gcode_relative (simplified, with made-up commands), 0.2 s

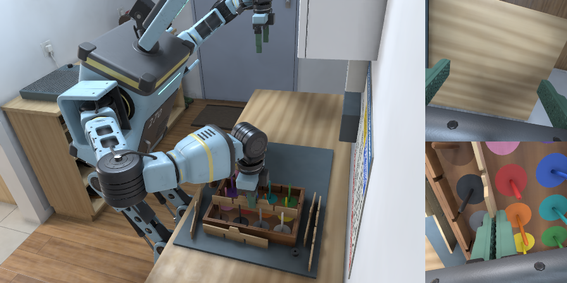R 508 -274 73, 2 0 -100, 0 100 0, 3. L 401 344 308, 0 0 -100, 0 100 0, 110. Base. Camera 700 -957 751, -33 77 -55, 94 33 -9

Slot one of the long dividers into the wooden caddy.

T1 G91 G1 X0.0 Y0.0 Z-4.2 A0.0 B0.0 C0.0 S0.0
